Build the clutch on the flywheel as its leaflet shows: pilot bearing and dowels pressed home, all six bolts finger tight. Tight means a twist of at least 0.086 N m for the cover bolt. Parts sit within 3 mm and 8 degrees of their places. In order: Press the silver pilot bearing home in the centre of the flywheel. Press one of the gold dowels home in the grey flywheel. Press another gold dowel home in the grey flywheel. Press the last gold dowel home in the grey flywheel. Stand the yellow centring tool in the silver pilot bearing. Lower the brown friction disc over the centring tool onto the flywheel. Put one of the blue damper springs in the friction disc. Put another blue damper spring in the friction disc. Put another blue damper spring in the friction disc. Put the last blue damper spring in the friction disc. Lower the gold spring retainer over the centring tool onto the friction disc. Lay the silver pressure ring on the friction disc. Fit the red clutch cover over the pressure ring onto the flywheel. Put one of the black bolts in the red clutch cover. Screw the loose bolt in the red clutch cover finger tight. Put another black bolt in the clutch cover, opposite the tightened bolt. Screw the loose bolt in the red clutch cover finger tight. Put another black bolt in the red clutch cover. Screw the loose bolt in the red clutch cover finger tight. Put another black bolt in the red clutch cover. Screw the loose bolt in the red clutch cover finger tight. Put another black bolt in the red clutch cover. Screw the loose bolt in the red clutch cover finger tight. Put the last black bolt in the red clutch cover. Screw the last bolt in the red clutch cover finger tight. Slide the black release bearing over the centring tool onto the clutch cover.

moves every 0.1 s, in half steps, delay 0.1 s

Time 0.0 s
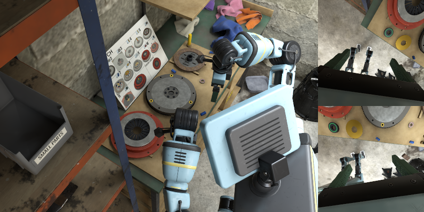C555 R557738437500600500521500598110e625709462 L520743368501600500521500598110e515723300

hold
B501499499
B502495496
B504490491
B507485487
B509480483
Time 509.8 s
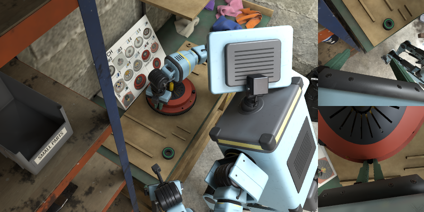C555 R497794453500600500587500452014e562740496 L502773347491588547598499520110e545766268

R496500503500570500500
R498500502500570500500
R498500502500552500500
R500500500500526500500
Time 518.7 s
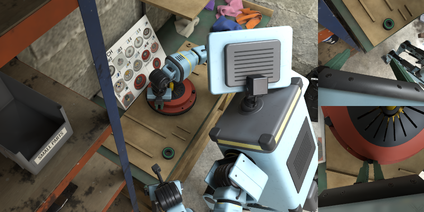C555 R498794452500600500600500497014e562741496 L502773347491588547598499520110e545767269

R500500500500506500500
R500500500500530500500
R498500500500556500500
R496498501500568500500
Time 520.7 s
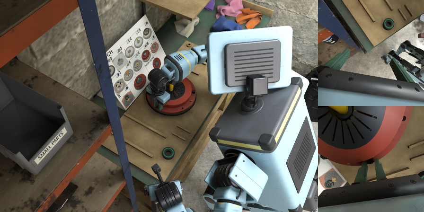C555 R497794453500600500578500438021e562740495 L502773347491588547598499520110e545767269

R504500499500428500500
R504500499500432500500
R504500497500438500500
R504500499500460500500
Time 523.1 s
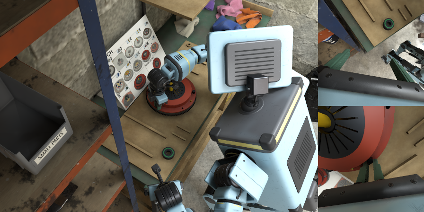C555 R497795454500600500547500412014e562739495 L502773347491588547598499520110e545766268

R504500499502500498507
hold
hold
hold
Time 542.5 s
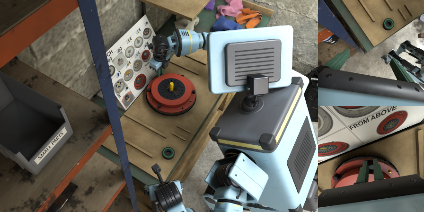C555 R499794506499600500569500572014e576746515 L502773347491588547598499520110e545766268

R504500501500574498500
R504498501500574498500
R504498499500570500500
R502498500500560500500
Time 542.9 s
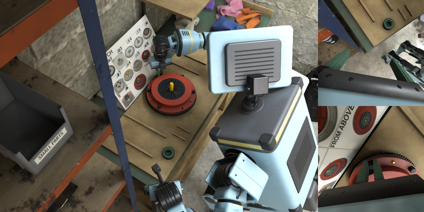C555 R500794506500600500597500525014e576746515 L502773347491588547598499520110e545766268

R502498500500536500500
R500498498500514500515
R500498498500502500507
hold
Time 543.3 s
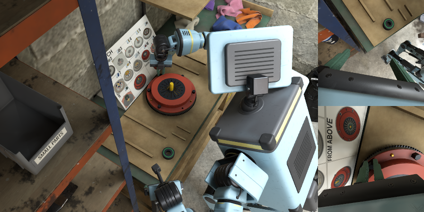C555 R500794506500600500600500497018e577746515 L502773347491588547598499520110e545766268

hold
R498502502500496500500
R498500500500470500500
R498500498500444500500
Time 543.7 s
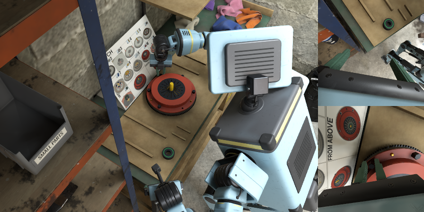C555 R500794506500600500600500500021e577746515 L502773347491588547598499520110e545766268

R496500499500430500500
R496502499500426500500
R496502499500426500500
R498500498500426500500
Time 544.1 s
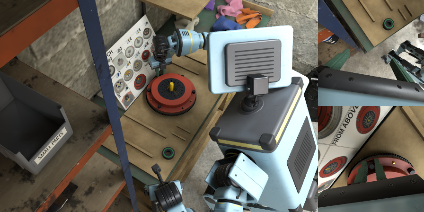C555 R499794506500600500590500544021e576746515 L502773347491588547598499520110e545766268

R500500498500430500500
R499500496500440500500
R500500498500464500500
hold
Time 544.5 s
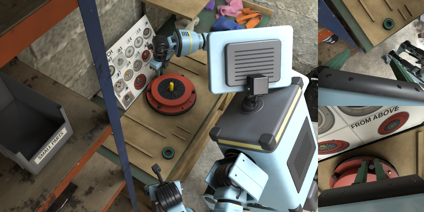C555 R499794505500600500558500582021e576747515 L502773347491588547598499520110e545766268

hold
R500500500500500500479
hold
hold
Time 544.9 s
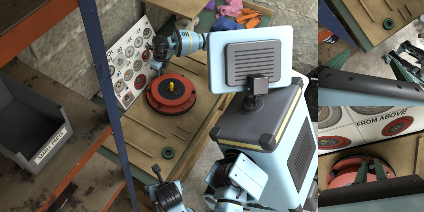C555 R499794505499600500553500585021e576747515 L502773347491588547598499520110e545766268

hold
R500500500500506500500
R500500502500530500500e500492500
R500500502500556500500
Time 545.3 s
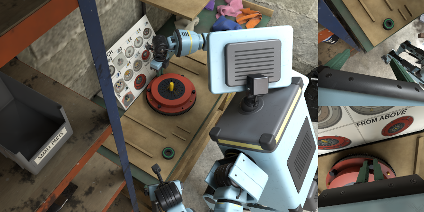C555 R499794505499600500554500584014e576747515 L502773347491588547598499520110e545766268

R503500504500570500500
R503500504500572500500
R503500504500574500500
R502500502500574500500
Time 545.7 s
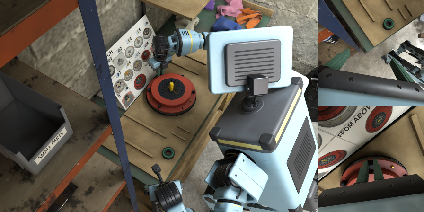C555 R499794506500600500586500551014e576746515 L502773347491588547598499520110e545766268

R502500502500570500500
R502500502500560500500
R502500500500536500500
R500500500500514500514
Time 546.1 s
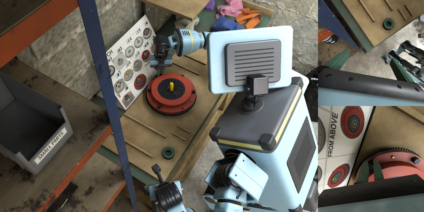C555 R500794506500600500600500503014e577746516 L502773347491588547598499520110e545766268

R500500500500502500507
hold
hold
R500500500500496500500
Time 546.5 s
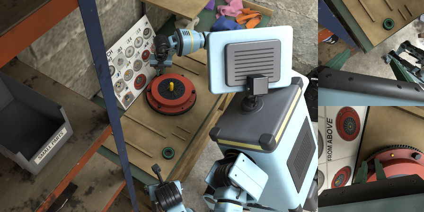C555 R500794506500600500600500497021e577746516 L502773347491588547598499520110e545766268

R498500500500472500500
R496500499500444500500
R496500499500430498500
R496500499500426500500
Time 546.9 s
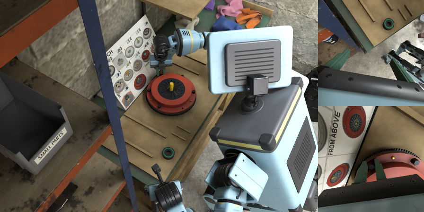C555 R500794506500600500598500517021e577746515 L502773347491588547598499520110e545766268

R495502497500426500500
R497502496500426500500
R497500496500430500500
R498500498500440500500
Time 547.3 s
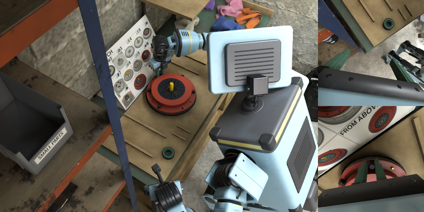C555 R499794506500600500575500566021e576747514 L502773347491588547598499520110e545766268

R500500498500464500500
R500500500
hold
hold
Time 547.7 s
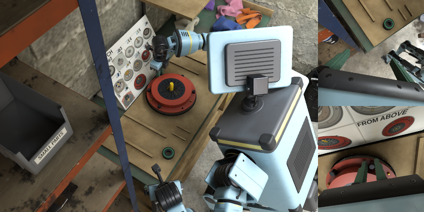C555 R499794505500600500553500585021e575747514 L502773347491588547598499520110e545766268

R500500500500500500479
hold
hold
hold
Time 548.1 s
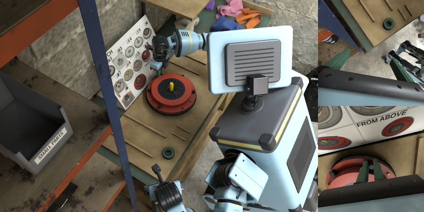C555 R499794505500600500553500585014e575747514 L502773347491588547598499520110e545766268

R500500500500504500500
R500500500500528500500e500492500
R502500502500556500500
R502500502500570500500
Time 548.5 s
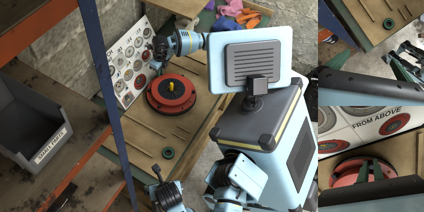C555 R499794506500600500564500577014e575746514 L502773347491588547598499520110e545766268

R502500502500574500500
R502500502500574500500
R504500501500574500500
R504500499500570500500
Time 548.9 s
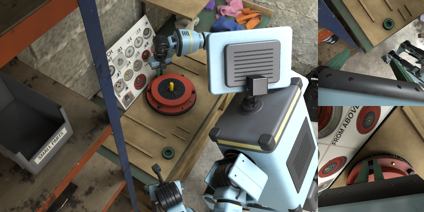C555 R500794506500600500595500532014e576746515 L502773347491588547598499520110e545767269

R502500500500562500500
R502500500500538500500
hold
hold
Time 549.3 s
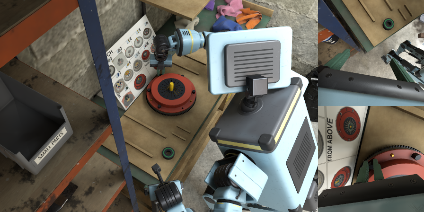C555 R500794506500600500600500496014e577746516 L502773347491588547598499520110e545767269

hold
R500500498500500500515
R500500498500500500507
hold
hold
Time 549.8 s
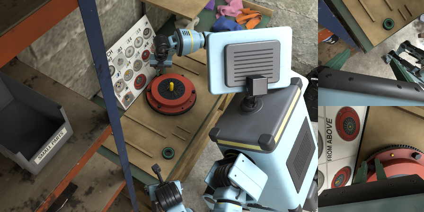C555 R500794506500600500600500496021e577746516 L502773347491588547598499520110e545767269

R498502500500484500500
R496502501500456500500
R496500501500436500500
R496498501500428500500
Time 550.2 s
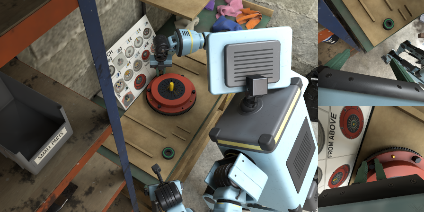C555 R500795506500600500599500511021e577746515 L502773347491588547598499520110e545767269

R498498498500426500500
R497500496500424500500
R497500496500428500500
R498500498500434500500
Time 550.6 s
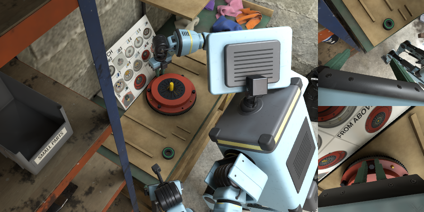C555 R499794506500600500579500561021e576747515 L502773347491588547598499520110e545767269

R498500498500450500500e497494496
hold
R500500500500494500500
R500502500
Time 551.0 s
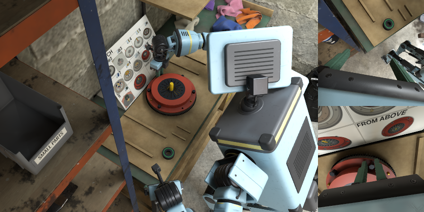C555 R499794505499600500553500585021e575746514 L502773347491588547598499520110e545766268

hold
R500498500500502500479
hold
R500500500
